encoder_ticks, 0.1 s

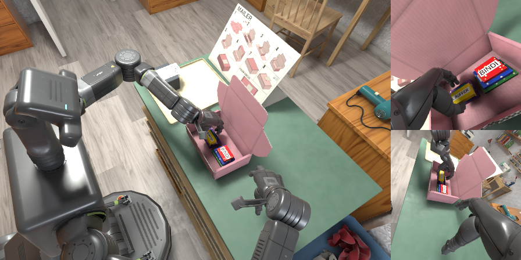R joints 105 65 -81 99 109 -67 -26, 523 -266 156, 0 0 -100, 52 86 0, 96, tips 15 -12 123, 24 106 124, 6 106 125, -10 40 67, -21 39 60. L joints 95 27 -89 105 47 -80 78, 556 44 42, 0 0 -100, -100 5 0, 49, tips 16 -14 124, 24 -78 126, 7 -79 125, -10 -40 66, -21 -39 60. Torso joints 155. Base. Camera 241 -388 876, 27 48 -84, 87 -49 0
3243,2791,1121,3176,3286,1281,1748,96,15,-12,123,24,106,124,6,106,125,-10,40,67,-21,39,60,3125,2359,1032,3242,2583,1133,2941,49,16,-14,124,24,-78,126,7,-79,125,-10,-40,66,-21,-39,60,155,0,0,2048

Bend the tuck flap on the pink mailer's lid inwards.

3329,2766,1112,3211,3232,1273,1942,83,15,-1,124,24,91,125,6,95,125,-10,40,67,-21,38,60,3160,2364,1060,3256,2626,1102,2925,46,15,-17,124,24,-75,126,7,-76,125,-10,-41,66,-21,-39,60,155,0,0,2048
